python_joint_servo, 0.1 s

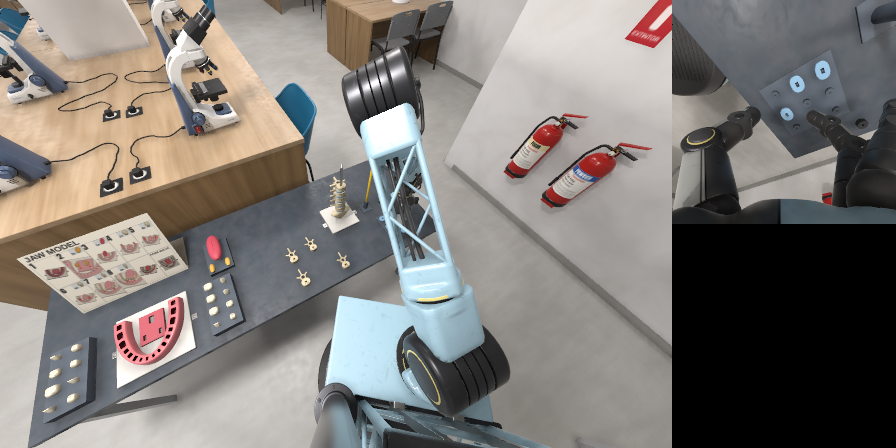R joints -33 51 -35 116 53 29 -45, 639 29 131, 1 -6 -100, 100 9 1, 62, tips 0 -44 175, 30 125 157, 0 42 178, -30 125 157. Torso joints 580. Camera 9 215 998, 54 9 -84, 16 -99 0
arm.servo_j([-0.570, 0.890, -0.606, 2.023, 0.929, 0.504, -0.789])
arm.gripper.move(0.062)
arm.move_thumb(0.000, -0.044, 0.175)
arm.move_index(0.030, 0.125, 0.157)
arm.move_middle(0.000, 0.042, 0.178)
arm.move_ring(-0.030, 0.125, 0.157)
torso.move(0.580)

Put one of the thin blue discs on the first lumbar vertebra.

arm.servo_j([-0.455, 0.948, -0.573, 1.974, 1.007, 0.527, -1.042])
arm.move_index(0.030, 0.124, 0.157)
arm.move_middle(0.000, 0.041, 0.178)
